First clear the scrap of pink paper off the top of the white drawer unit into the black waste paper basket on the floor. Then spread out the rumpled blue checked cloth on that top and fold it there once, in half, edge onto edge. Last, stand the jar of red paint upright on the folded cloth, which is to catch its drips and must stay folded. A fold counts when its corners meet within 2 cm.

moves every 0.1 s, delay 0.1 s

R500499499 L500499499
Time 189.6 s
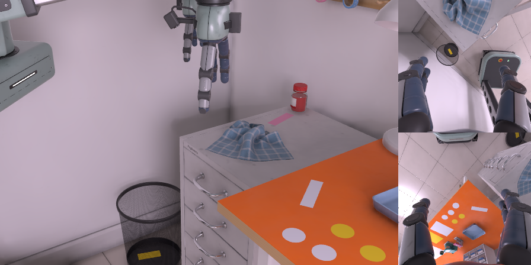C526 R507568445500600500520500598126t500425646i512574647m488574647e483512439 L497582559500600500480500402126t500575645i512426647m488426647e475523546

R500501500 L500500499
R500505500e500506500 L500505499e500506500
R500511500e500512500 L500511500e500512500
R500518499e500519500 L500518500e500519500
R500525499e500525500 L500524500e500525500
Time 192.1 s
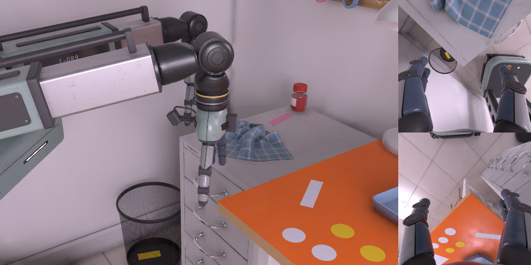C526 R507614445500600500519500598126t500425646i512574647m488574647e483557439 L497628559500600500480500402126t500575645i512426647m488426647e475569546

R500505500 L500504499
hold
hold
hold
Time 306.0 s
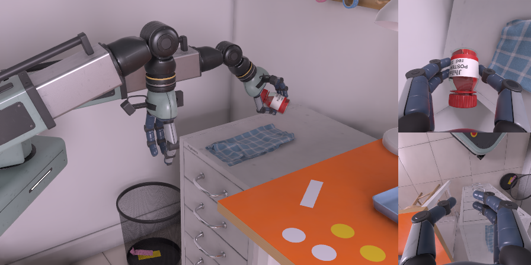C526 R483614471500600500454500589029t500476645i512523646m488523647e461561460 L560630580564571529450568446044t500530645i512469646m488470646e498588551

L488498479530535513500
L488499478530536513500
L488499478530536513500t500479494i500516496m500516496
L487499478530536513500m500515496
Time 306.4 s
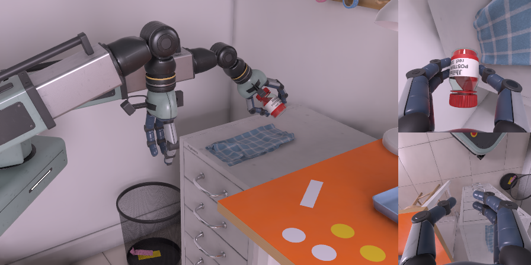C526 R483614471500600500454500589029t500476645i512523646m488523647e461561460 L556630574565571528428569493044t500531645i512469646m488470646e494588546

L487499478530535512500t500480494
L487499478530535512500
L487499478531535512500
L487499477530535512500
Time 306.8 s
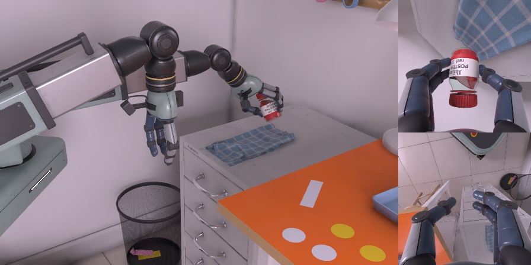C526 R482614471500600500454500589029t500476645i512523646m488523647e461561460 L552630566566571525427550547044t500531645i512469646m488470646e488588540

L487500477529534511500
L486501475527531510500
L485503474525528509500
L485504474521523507500
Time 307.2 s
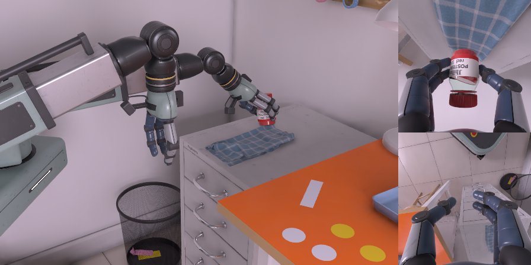C526 R482614471500600500454500589029t500476645i512523646m488523647e461561460 L548630559566571524447522582044t500531645i512469646m488470646e483589534

L486504475517519506500
L489504481512514504500
L492503486508510503500
L495501491
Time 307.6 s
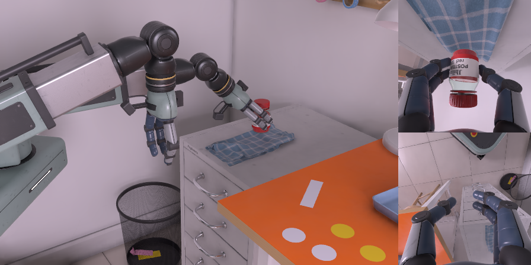C526 R482614471500600500454500589029t500476645i512523646m488523647e461561460 L543632552566571523464503593044t500531645i512469646m488470646e479590529

hold
hold
hold
hold
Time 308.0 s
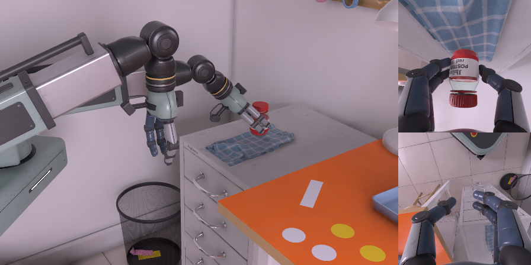C526 R482614471500600500454500589029t500476645i512523646m488523647e461561460 L543632550566571523468500595044t500531645i512469646m488470646e478590528

L500501500
L500503500
L500507500
L500510499
L500513499
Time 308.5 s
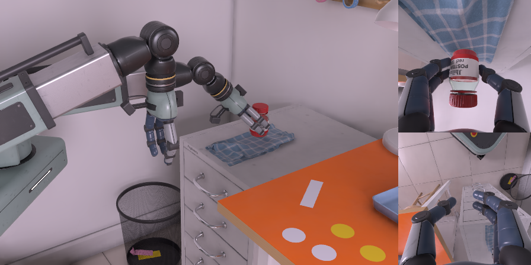C526 R482614471500600500454500589029t500476645i512523646m488523647e461561460 L543634550566571523467500595044t500531645i512469646m488470646e479591528

L500513499
L500512499
L500509500
L499507500
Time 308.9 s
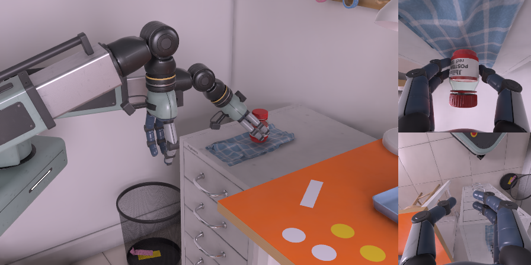C526 R482614471500600500454500589029t500476645i512523646m488523647e461561460 L543638550566571523467500595044t500531645i512469646m488470646e479595528

L499505500
hold
L500501499
L500500499
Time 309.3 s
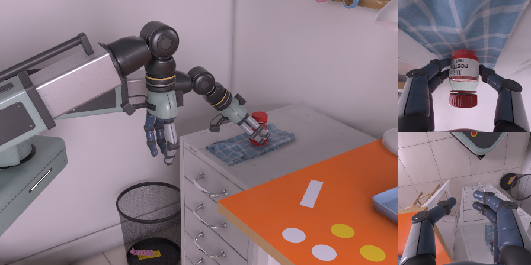C526 R482614471500600500454500589029t500476645i512523646m488523647e461561460 L543640550566571523467500595044t500531645i512469646m488470646e478597528

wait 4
L500500499
hold
hold
Lt500490498i500508499m500508499
L500500500t500500501i500501500m500501500
Lt500502500i500498500m500498500
Lt500504500i500496500m500496500
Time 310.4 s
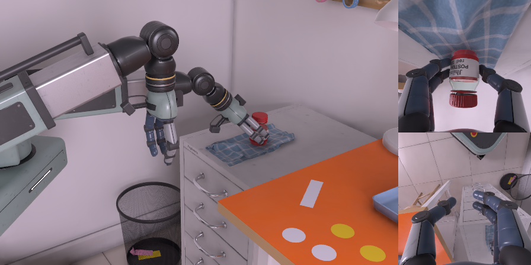C526 R482614471500600500454500589029t500476645i512523646m488523647e461561460 L543640550567571523467500595046t500533646i512469647m488469647e478597528

Lt500510499i500489500m500489500
Lt500518499i500483500m500483500
Lt500514500i500487500m500486500
Lt500508500m500492500
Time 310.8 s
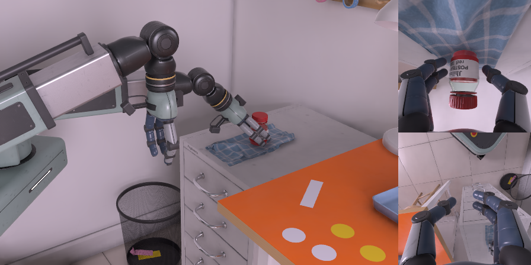C526 R482614471500600500454500589029t500476645i512523646m488523647e461561460 L543641550566571523467500595076t500548645i512454647m488455647e478597528

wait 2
L499498499
L498495498
L495490497
L491483496
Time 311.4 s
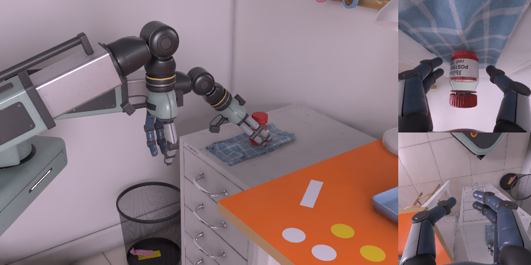C526 R482614471500600500454500589029t500476645i512523646m488523647e461561460 L542640550566571523467500595080t500549645i512452647m488452647e478597528

L486473495
L483463494
L480454493
L479447493
